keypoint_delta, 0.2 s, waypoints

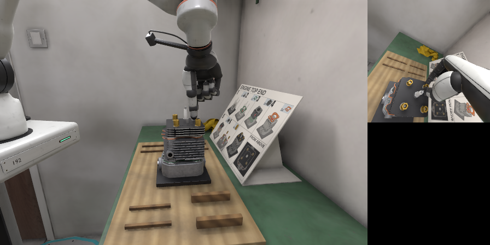R 33 138 600, -1 100 0, 21 0 98, 0, tips 21 52 176, 23 82 177, 9 63 91, -14 59 80, -31 59 73. Base. Camera 1144, 0 28 96, 100 1 0

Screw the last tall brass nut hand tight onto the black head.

R500499500502501501502500501t503518494i502483494m500501498r500501500l500500499 B500500500
